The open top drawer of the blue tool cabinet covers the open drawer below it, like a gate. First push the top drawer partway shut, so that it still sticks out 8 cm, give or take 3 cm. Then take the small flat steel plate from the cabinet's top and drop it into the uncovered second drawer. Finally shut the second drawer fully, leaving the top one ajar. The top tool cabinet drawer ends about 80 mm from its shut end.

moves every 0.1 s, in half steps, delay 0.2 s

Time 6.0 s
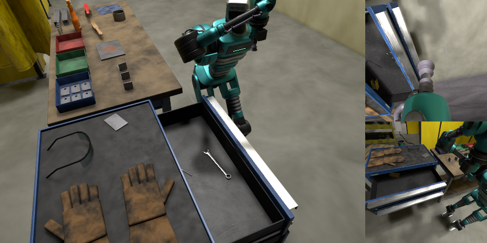C544 R563616468501600500594499535040e503604455

hold
R500492500
R498476502498500500500e498478506
R498464504e496462508
R500466502e496460508
R502480498502500500500e498476504
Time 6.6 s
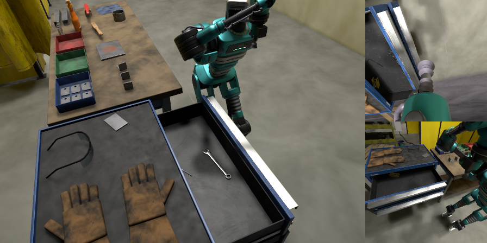C544 R563611468501600499594500535040e502599456

R502496496
hold
hold
R500498500
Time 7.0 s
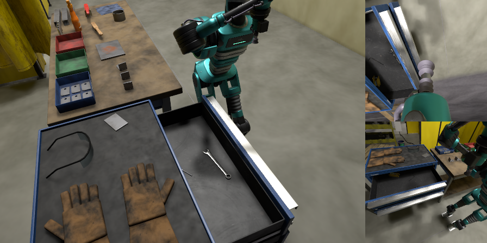C544 R564609468501600500594499535040e502596456

hold
R498504498500502502500
R492524496498506506500e484494504
R486548490494512510500e470486510
R480570486492518514500e466486514
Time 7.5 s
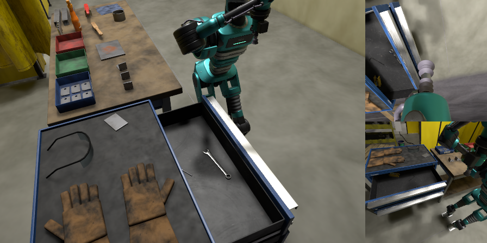C544 R563611467498600499594502533040e501596457

R476588482490522516500e472498506
R474592482488522516500e484514496
R474592482488522516500e492522490
R472592482488524518500e498528488
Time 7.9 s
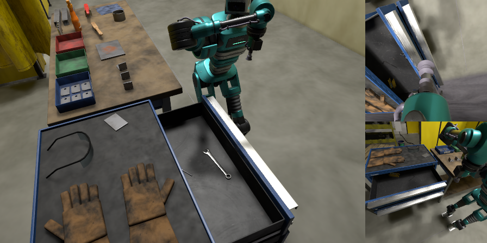C544 R558629464486599493597515517040e495595458

R472590482486524516500e502526488
R472590484484522516500e504528486
R472588486484520516500e510528486
R474590484486520514500e512532486
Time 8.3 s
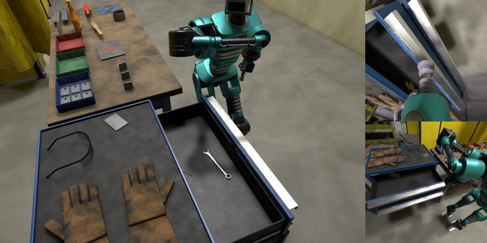C544 R551650460471595487596529497040e495601455

R476588480484520512500e512532486
R476586482486516512500e516536486
R478578484488514510500e514532488
R482560488490510508500
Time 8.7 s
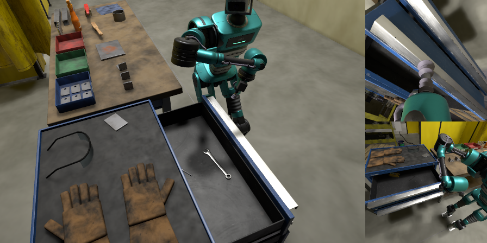C544 R545670456458589482590538480040e499609452

R488540492492506504500
R496518496
R498504500
R500500500500500500500
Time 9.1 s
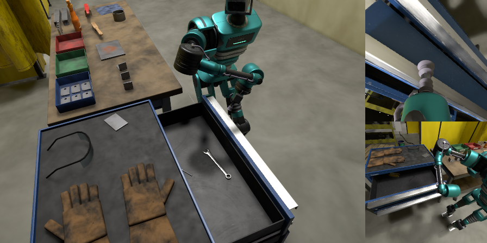C544 R543680454454586480587541473040e500613450

hold
R496500498
R478498492
R458498485498502502500
R444500479496504502500
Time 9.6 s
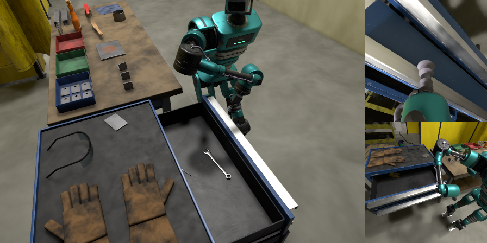C544 R542680454454586480587541473040e500614450

R432500473494506504500
R420500469496506504500
R414502467496506502500
R412502467494508504500e424502535
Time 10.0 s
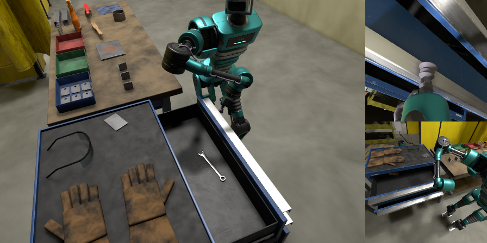C544 R527680448451585478585541468040e484614455

R412502465492508504500
R412504465494506504500
R418504469494506504500
R434500475
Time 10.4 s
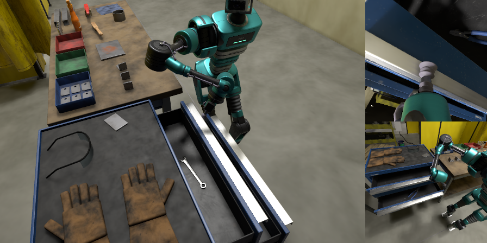C544 R508680441448582477583542462040e468615464

R454500481498502502500
R478502490498502500500
hold
R500500500
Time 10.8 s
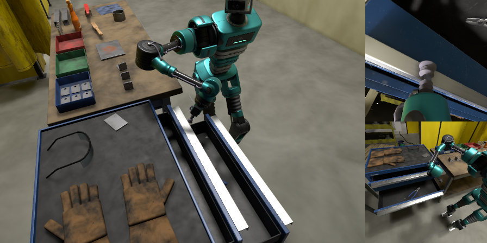C544 R497680437446581477581542459040e461617469

hold
R500494500
R502470504502504492500
R502440508504506484500
R500416508506508476500
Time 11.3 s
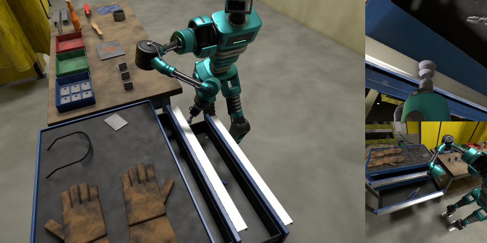C544 R497679437447582477581541459040e459617471

R490408506508510472500e459516545
R460418503508512472500e453534555
R430438497508512474500e453544561
R410466489506510478500e459546561
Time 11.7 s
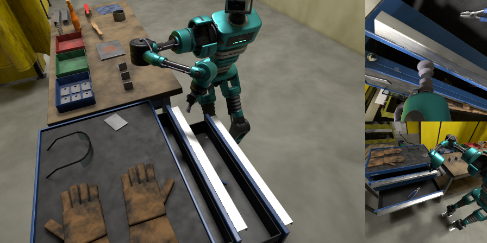C544 R496661439462591484585527454040e449621482

R398490483506510482500e467542558
R394502481506508486500e475534550
R396504479504508488500
R396504479504508488500
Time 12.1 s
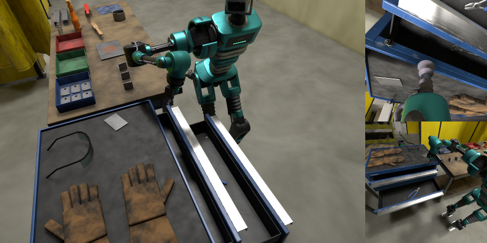C544 R475654437478597490585514449040e442630495

R394504481504508488500
R396502479506508488500
R400502479506508488500
R400502479504508488500
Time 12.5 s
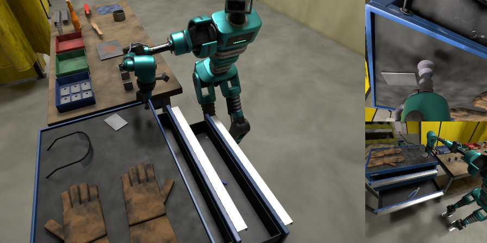C544 R452655433489599495583506444040e441633499

R406504483504506490500
R424504487504504494500
R448504491504504496500
R474502494
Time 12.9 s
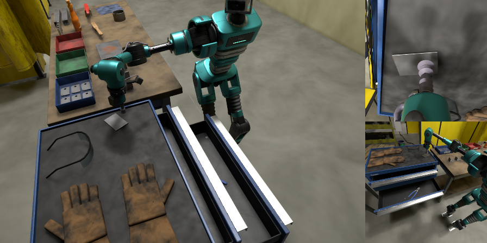C544 R430655430499600499580500440040e442629496

hold
hold
hold
hold
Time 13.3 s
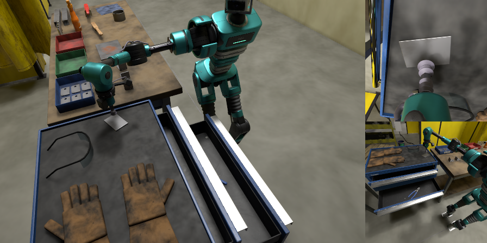C544 R425655429500600500579500439040e442628494

R498520498500500500460
R496538496
R496538498
R498532498
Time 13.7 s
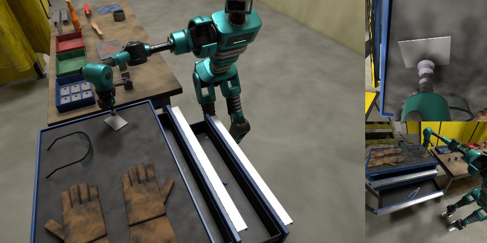C544 R425658428500600500579500439040e442629494

R500528500
R500524500
R500514500
R500502500
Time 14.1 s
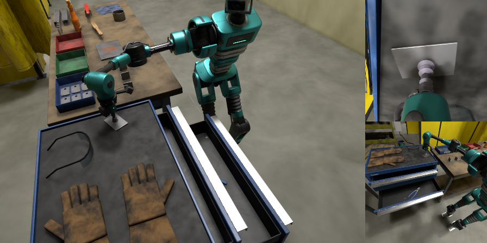C544 R425665428500600500579500439000e442630495

R500488500
R502470500
R502450500
R502444500
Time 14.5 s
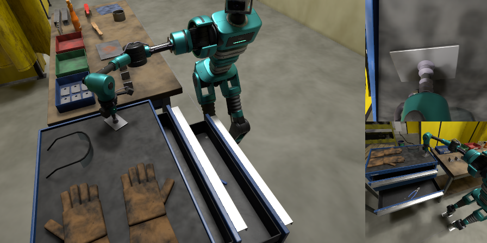C544 R425664428500600500579500439000e442629495

R502462500
hold
hold
hold
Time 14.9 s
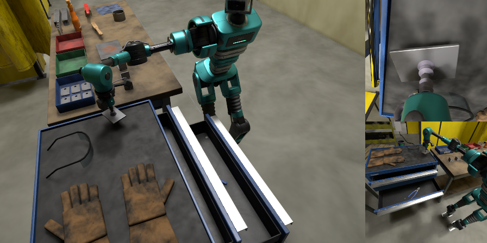C544 R425655428500600500579500439000e443628493

R524498500498510502500
R552498499498520502500
R572500501498528500500
R584500503496534500500
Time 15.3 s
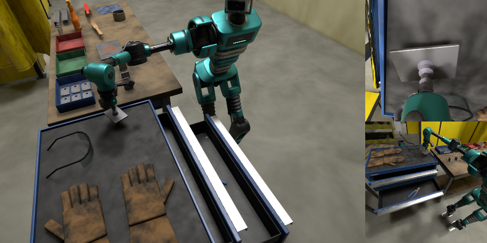C544 R429655428499600499576500435000e442628494

R588498503496536500500e498512504
R590498503496536500500
R592498503496538500500
R592498503496538500500
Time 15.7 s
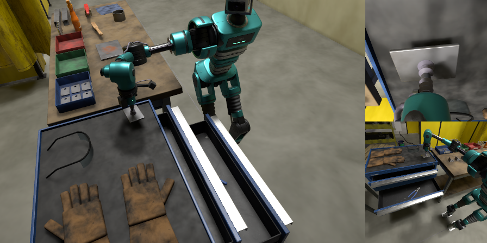C544 R450656428497600497554499416000e442631496

R594500505496536500500
R596500507496536500500
R594498505496536500500
R594498505494536498500
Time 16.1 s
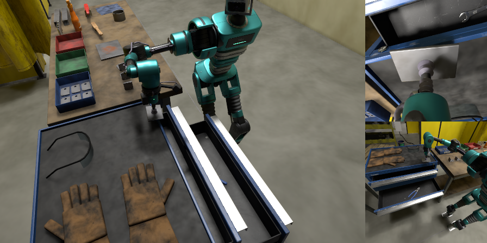C544 R470656429494600494528496404000e443629492

R594498505494538498500
R594498503494538498500e527474458
R596498503494536498500
R592502503494536498500
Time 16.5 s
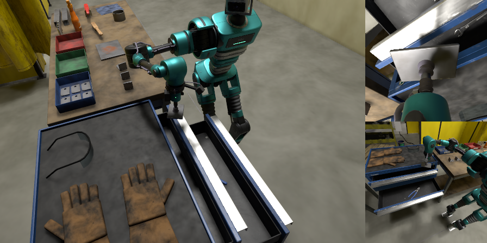C544 R491655429493599492499492400000e448624483

R582510505494536500500
R570518505494536500500
R556532503492536498500
R542546501490536498500
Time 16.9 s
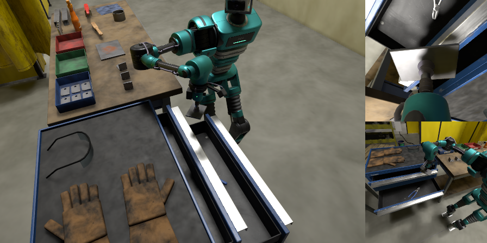C544 R508657429490599490476488404000e454621475

R526560502490534500500
R512570500490534500500e512496488
R502582500488534500500e508498492
R494588498488534500500
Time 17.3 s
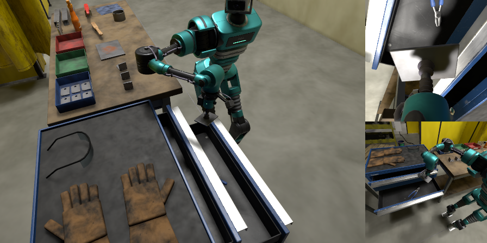C544 R516672429486598486448480417000e460622469

R494596498488530500500
R496600498490522500500
R496602500492512502500
R496602500492504502500
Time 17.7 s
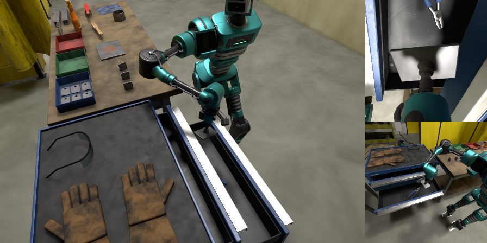C544 R515693429482596481431474433000e463627466

R496602500494500502500e528530480
R496598498496500504500e534532480
R496582498e530532484
R498562500498498500500
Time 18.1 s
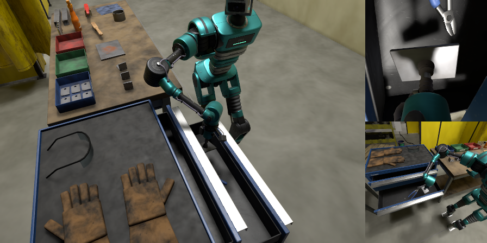C544 R514716429479595477430469436000e469635461

R498542500
R500524500498500500530
R500510500
hold
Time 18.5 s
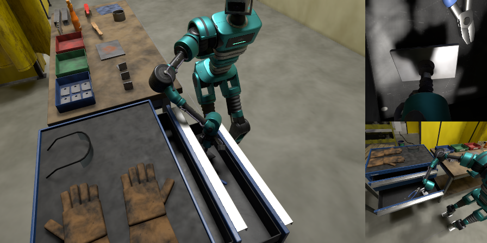C544 R514727428479595476430468436000e473639459

hold
hold
hold
hold
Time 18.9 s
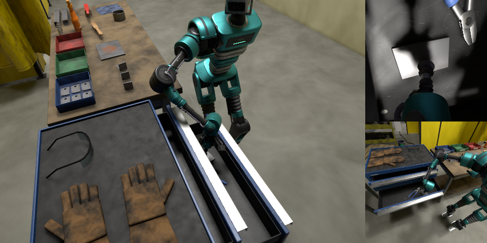C544 R514727429479595476430468436040e473639459

hold
R506476498500502504500
R512450498498502510500
R518428498494504514500
R524412496494504516500
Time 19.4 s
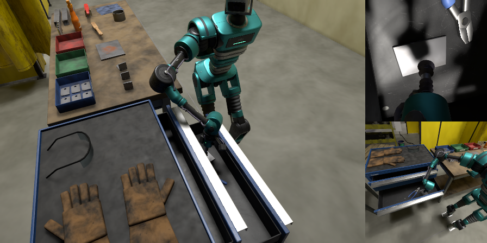C544 R515723428476594476431466436040e473639459

R532408496494506520500e532458482
R542416497490506524500e554460473
R560436505488508526500e584474465
R578458511488510530500
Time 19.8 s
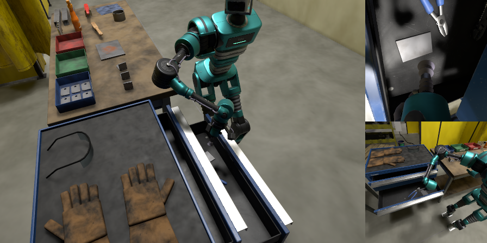C544 R522702427461587471435451442040e480629455

R590478513488508532500
R596496515486508530500
R594512515486508530500
R586526513486506530500e644526514
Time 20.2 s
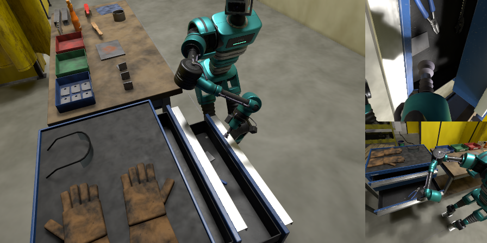C544 R539696430442575468443435450040e500628449

R558550507488504524500e616536522
R528568500490504518500
R506564496494502512500
R500546496496500506500
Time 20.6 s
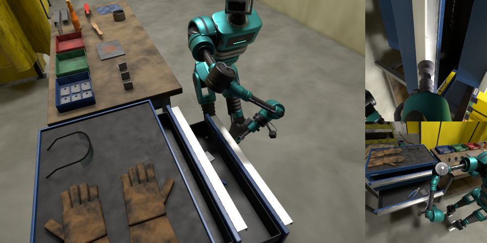C544 R555707431425556465457419460040e533639451

R498526498
hold
hold
hold
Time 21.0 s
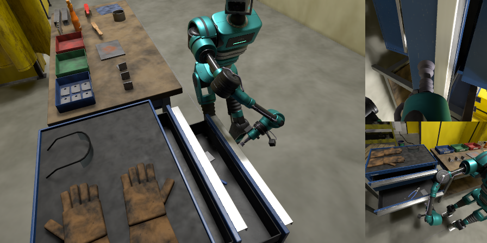C544 R555713431424554464460417461040e536644453

R478500490496500506500
R454502479492502514500
R434500471490504518500
R418496467490504522500
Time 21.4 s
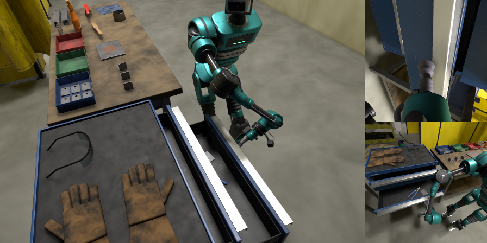C544 R551713429422550463463415463040e535644453

R395498459488504526500
R389502457488504526500
R393498455486504526500
R395494453486504528500
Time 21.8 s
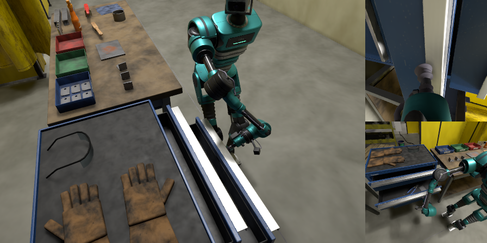C544 R531713421412530462480406472040e527645451

R395492453488506528500
R397492457490506528500e460522501
R398490463490506526500
R400490467492508526500
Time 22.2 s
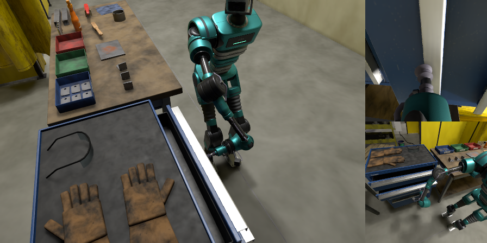C544 R509712412407507464500402480040e520649451

R418490471494506520500
R438494475496502512500e470518504
R452496481498502508500e472514504
R462498487
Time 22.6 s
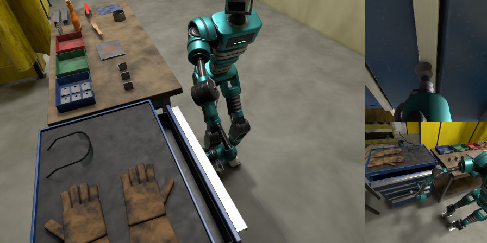C544 R491710406406491468514402484040e514654452

R476498490500500502500
R490500496
hold
hold
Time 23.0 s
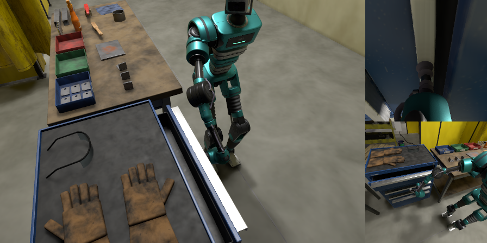C544 R486710405406489469516403484040e511655452

R528500512502500494500
R560498525504500488500
R576498533506500480500
R578498535508500474500
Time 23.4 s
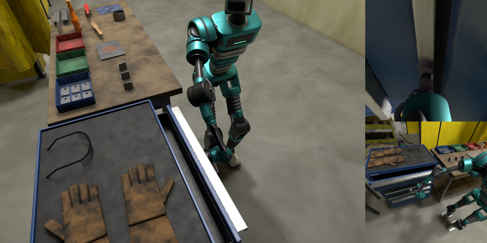C544 R492710407405494468512402483040e513653452

R568498529510502476500
R554500521508502482500
R530500512504500490500
hold
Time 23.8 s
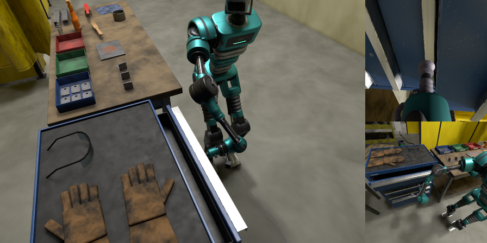C544 R508710413406513469495403477040e515648450

R500500500
hold
hold
hold
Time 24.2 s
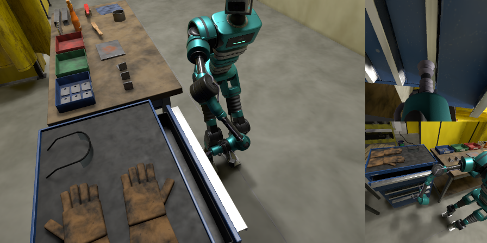C544 R509710414406514469493403477040e515647450

hold
hold
hold
hold
